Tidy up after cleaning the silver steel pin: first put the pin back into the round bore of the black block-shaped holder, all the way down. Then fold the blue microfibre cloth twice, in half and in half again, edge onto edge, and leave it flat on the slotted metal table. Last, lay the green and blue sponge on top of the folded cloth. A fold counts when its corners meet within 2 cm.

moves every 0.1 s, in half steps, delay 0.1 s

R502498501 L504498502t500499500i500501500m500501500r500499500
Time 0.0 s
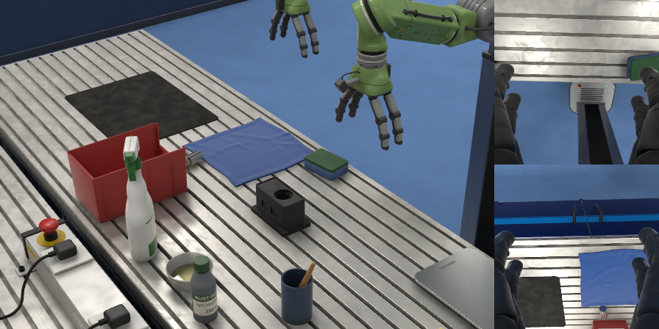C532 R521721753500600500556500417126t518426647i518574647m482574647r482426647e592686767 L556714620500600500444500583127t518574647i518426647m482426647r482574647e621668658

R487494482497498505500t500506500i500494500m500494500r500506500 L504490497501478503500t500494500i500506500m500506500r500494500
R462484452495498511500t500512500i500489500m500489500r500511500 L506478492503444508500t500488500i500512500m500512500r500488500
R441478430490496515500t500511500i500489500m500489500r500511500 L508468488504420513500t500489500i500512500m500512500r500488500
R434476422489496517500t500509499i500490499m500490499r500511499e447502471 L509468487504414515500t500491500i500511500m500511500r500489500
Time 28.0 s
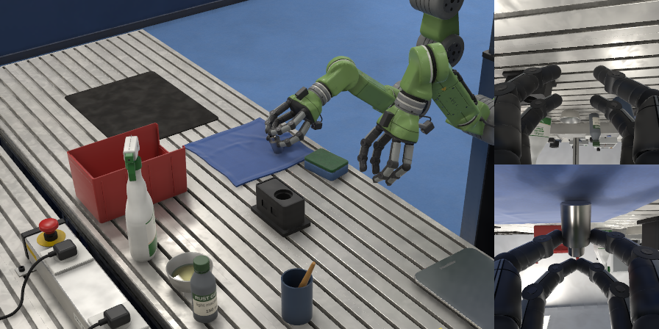C532 R507756688427539444561500421023t518480646i518520646m482505647r482494647e605772762 L560735607461590481544500410033t518525647i518476646m482476646r482524646e629730654

R510500507t500507498i500489497m500488495r500512495
R510500507t500507498i500490497
R508502506t500505499i500493498m500491496r500509496
R506502505t500502500i500497500m500497499r500503499
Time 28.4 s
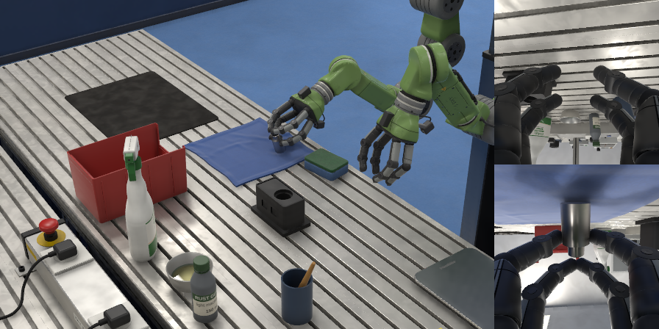C532 R508756689427539444561500421024t518480647i518520646m482505647r482494647e607772763 L560735607461590481544500410033t518525647i518476646m482476646r482524646e629730654

Rt500499500i500501500m500501500r500499500
Ri500501500r500499500
Rt500498499i500502499m500502499r500498499
Rt500498499i500502499m500502499r500498499
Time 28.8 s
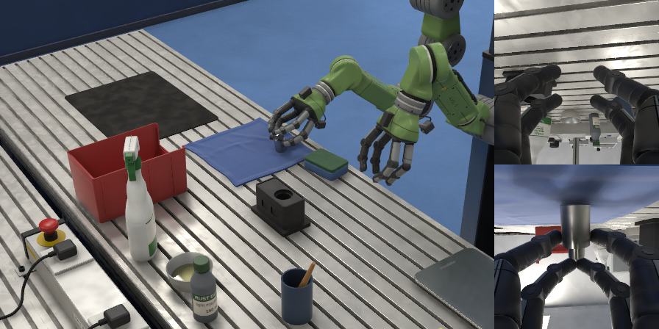C532 R509756689427539444561500421027t518478647i518522647m482507648r482492648e607772764 L560735607461590481544500410033t518525647i518476646m482476646r482524646e629730654

Rt500494500i500506500m500507500r500493500
Rt500489500i500511500m500517500r500483500
Rt500492501i500509501m500520500r500481500
Rt500496500i500504500
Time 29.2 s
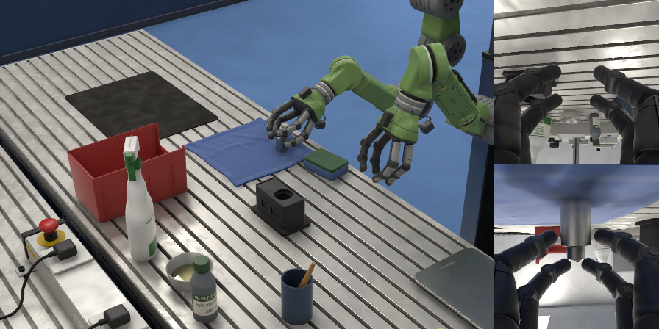C532 R509756689427539444561500421046t518469646i518530646m482520647r482479647e607772764 L560735607461590481544500410033t518525647i518476646m482476646r482524646e629730654

Rt500502500i500499500
Rt500504500i500497500r500498500
Rt500503500
hold
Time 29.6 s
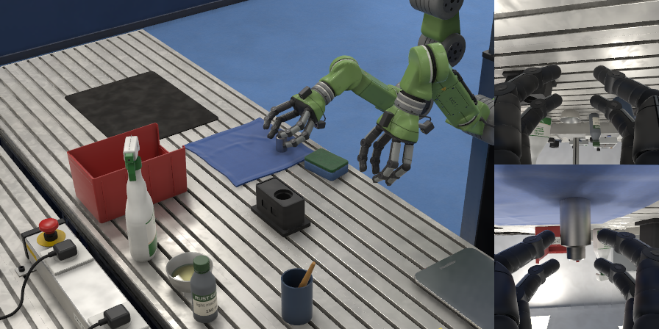C532 R509756689427539444561500421041t518471647i518529647m482528647r482472647e607772763 L560735607461590481544500410033t518525647i518476646m482476646r482524646e629730654

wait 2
R502498501501500498500
R500494500510500485500
R498490499521500472500
R496486498526500466500
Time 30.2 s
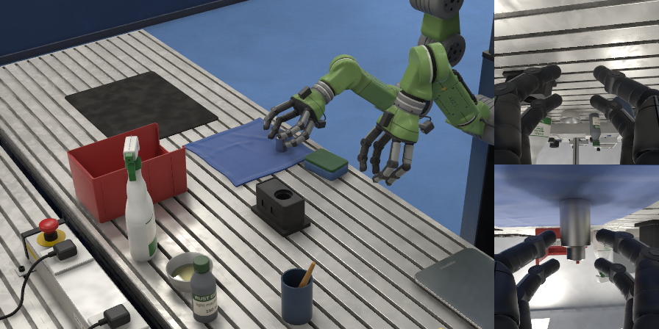C532 R508756689430546446561500421041t518471647i518528647m482528647r482472647e602769760 L560734607461590481544500410033t518525647i518476646m482476646r482524646e629730654

R496488498530500463500
R497486496530500463500
R497486496527500464500
R501490498517500475500
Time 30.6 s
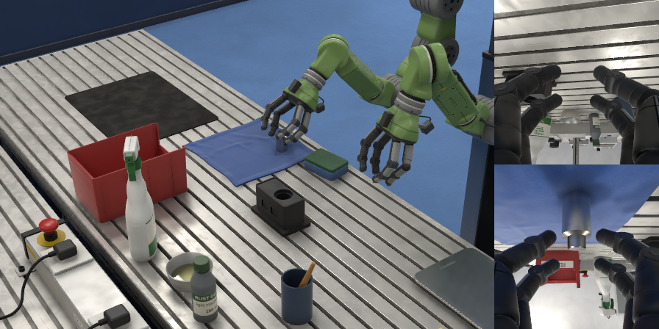C532 R508755689445571457561500421041t518471647i518528647m482529647r482472647e589757750 L560735607461590481544500410033t518525647i518476646m482476646r482524646e629730654

R502494501
hold
hold
hold
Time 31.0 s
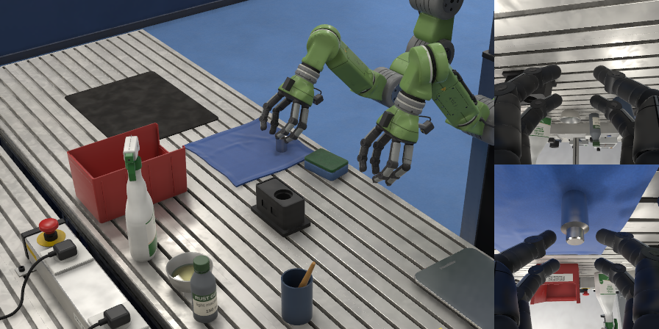C532 R508754689450578461561500421041t518471647i518528647m482529647r482472647e587754748 L560735607461590481544500410033t518525647i518476646m482476646r482524646e629730654

hold
R498502499
hold
hold
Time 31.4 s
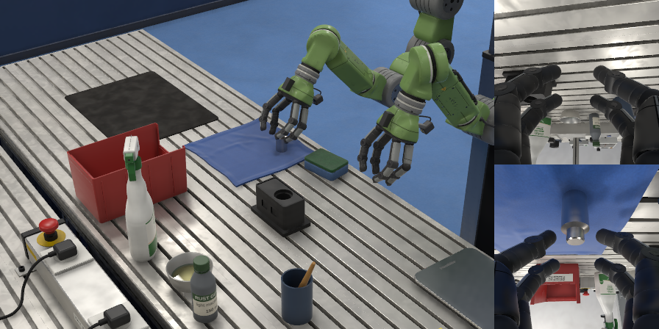C532 R507754689450578461561500421041t518471647i518528647m482529647r482472647e587754748 L560735607461590481544500410033t518525647i518476646m482476646r482524646e629730654

hold
R510506507t500503500i500498500m500498500r500502500
R514512512t500504499i500494499m500493498r500507498
R512510511t500502500i500498500m500497500r500502500
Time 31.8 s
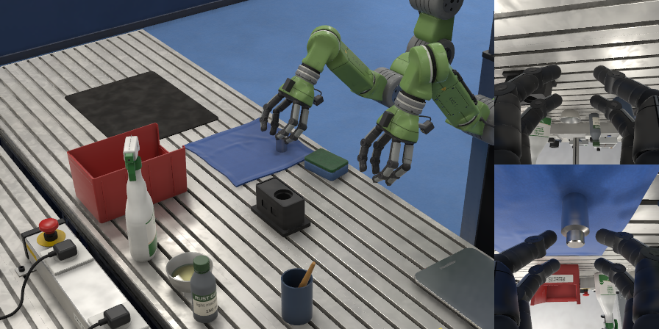C532 R508755689450578461561500421039t518473647i518528647m482528647r482473647e587755749 L560735607461590481544500410033t518525647i518476646m482476646r482524646e629730654

Rt500505500i500495500m500495500r500505500
Rm500496501r500503501
Rt500504500i500496500m500495500r500504500
Rt500505500i500495500m500495500r500505500
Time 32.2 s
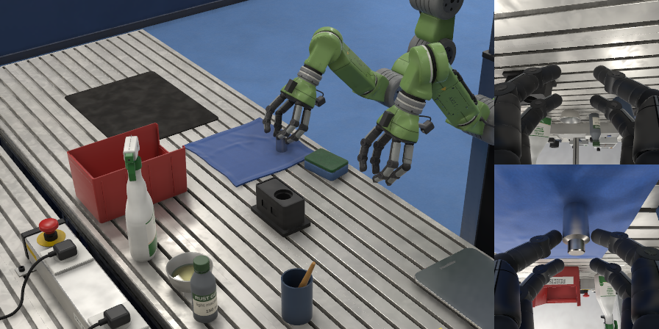C532 R509756690450578461561500421028t518478646i518523646m482522647r482478647e589756750 L560735607461590481544500410033t518525647i518476646m482476646r482524646e629730654

Rm500495500r500505500
Rt500499500i500501500m500495500r500505500
Rm500495500r500505500
Rm500495500r500505500
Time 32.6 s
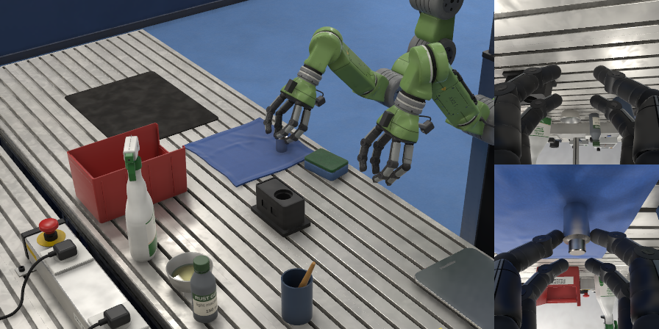C532 R509756690450578461561500421027t518479647i518522647m482516647r482483647e589756750 L560735607461590481544500410033t518525647i518476646m482476646r482524646e629730654

Rm500495500r500505500
Rm500495500r500505500
Rm500495500r500505500
Rm500495500r500505500
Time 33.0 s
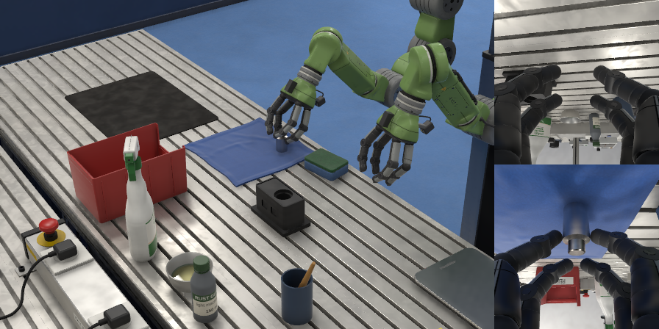C532 R509756690450578461561500421029t518478647i518522647m482510647r482489647e589756750 L560735607461590481544500410033t518525647i518476646m482476646r482524646e629730654

Rm500494500r500505500
Rr500505500
Rt500510497i500486496m500487494r500513494
Rt500502500i500498500m500498499r500503499
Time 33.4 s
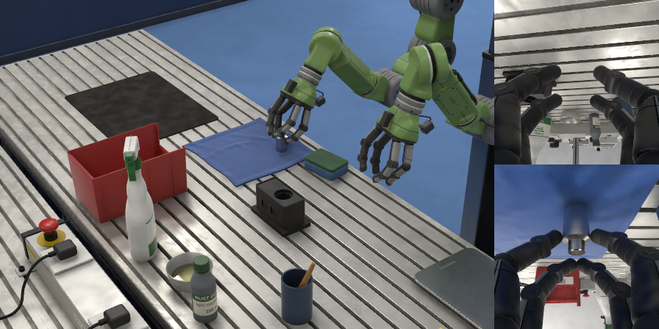C532 R509756690450578461561500421028t518478647i518522646m482506647r482493647e589756750 L560735607461590481544500410033t518525647i518476646m482476646r482524646e629730654

Rt500501500i500498500m500496499r500504499
Rt500510497i500485495m500483492r500517492
Rt500520491i500472487m500470481r500529482
Rt500525488i500466482m500465475r500535476
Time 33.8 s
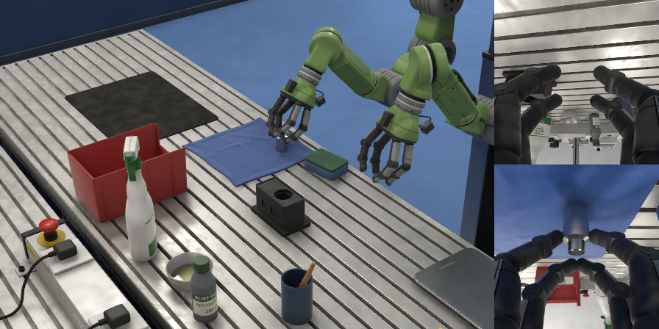C532 R509756690450578461561500421023t518480646i518520646m482505647r482495647e589756750 L560735607461590481544500410033t518525647i518476646m482476646r482524646e629730654

Ri500467483m500466476
Ri500466483m500465476
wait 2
R502478496
R502454487
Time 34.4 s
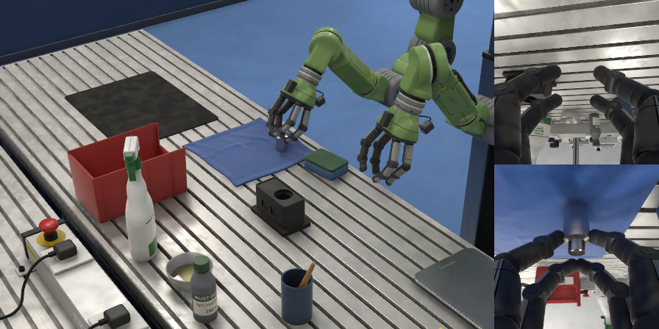C532 R509756690450578461561500421022t518481646i518519646m482504646r482495646e589756750 L560735607461590481544500410033t518525647i518476646m482476646r482524646e629730654

R499428470
R501416453
R502418438500498500500
R501432427500496500500
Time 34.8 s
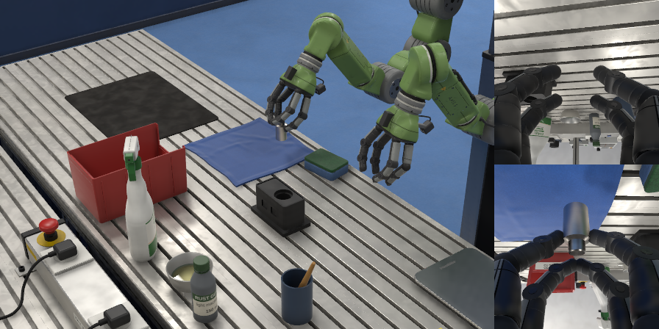C532 R509741681451578461561500421022t518481646i518519646m482504646r482495646e582745741 L560735607461590481544500410033t518525647i518476646m482476646r482524646e629730654

R501454413500490500500e481446448 Le498502499
R500474402499486502500
R499488394499482502500
R499498390499482502500
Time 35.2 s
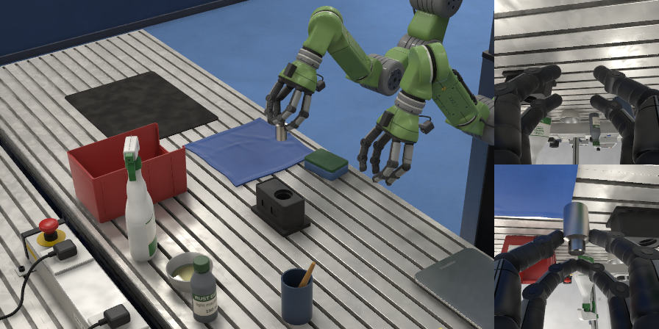C532 R509735664453578458567500425022t518481646i518519646m482504646r482495646e579737733 L560735607461590481544500410033t518525647i518476646m482476646r482524646e629730654

R501498386497482501500
R502500385497482501500
R501500386497480501500
R500500388497480501500
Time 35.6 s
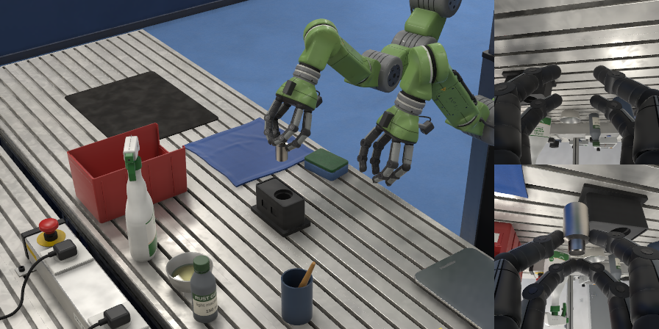C532 R508735640459578453575500434022t518481646i518519646m482504646r482495646e576728721 L560735607461590481544500410033t518525647i518476646m482476646r482524646e629730654

R498500396497484501500
R500502406496488503500
R501506422496492503500
R500506437
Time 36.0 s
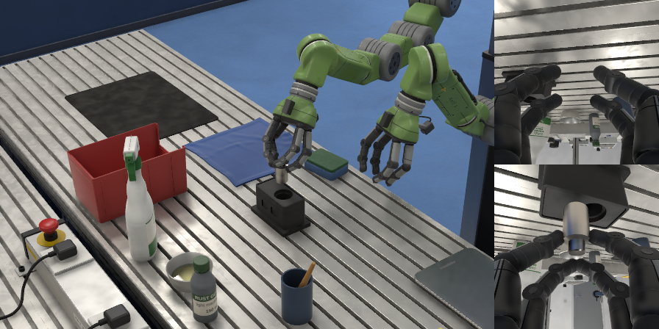C532 R508736619464578449582500443022t518481646i518519646m482504646r482495646e574715710 L560735607461590481544500410033t518525647i518476646m482476646r482524646e629730654

R500504464
hold
hold
hold
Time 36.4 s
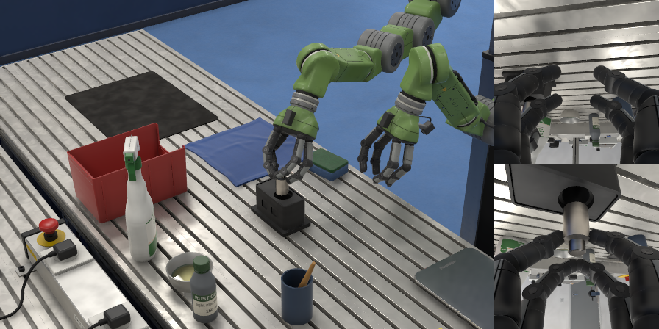C532 R508737612464578448582500443022t518481646i518519646m482504646r482495646e573708706 L560735607461590481544500410033t518525647i518476646m482476646r482524646e629730654

hold
hold
R502496505
R503496508
hold
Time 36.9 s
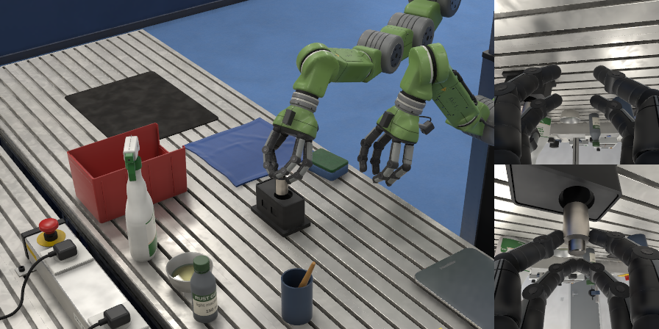C532 R508737612464578448582500443022t518481646i518519646m482504646r482495646e573708706 L560735607461590481544500410033t518525647i518476646m482476646r482524646e629730654

hold
hold
hold
R506504505501500498500
R508512506502500496500
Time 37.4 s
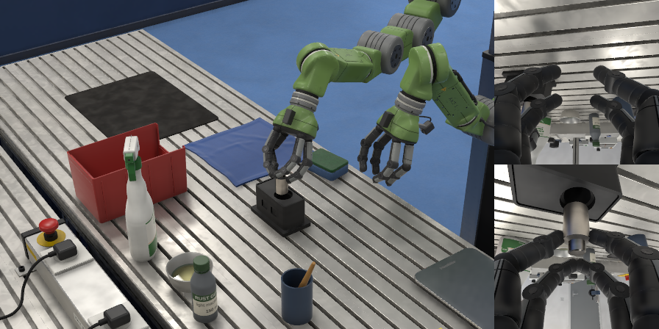C532 R508737612464578448582500443022t518481646i518519646m482504646r482495646e573709706 L560735607461590481544500410033t518525647i518476646m482476646r482524646e629730654

R507522508
R504524506
R502530505
R503530504
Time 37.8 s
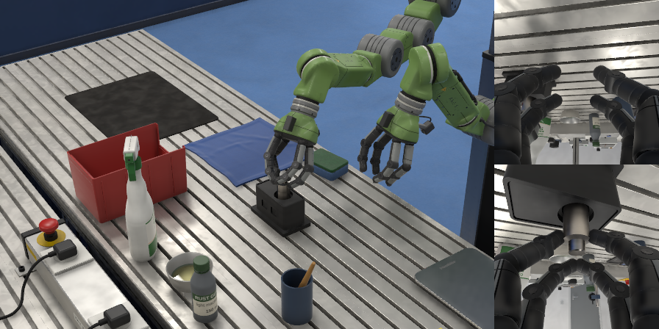C532 R509742612465579449582499443022t518481646i518519646m482504646r482495646e574711707 L560735607461590481544500410033t518525647i518476646m482476646r482524646e629730654

R502520505
hold
R502496505
hold
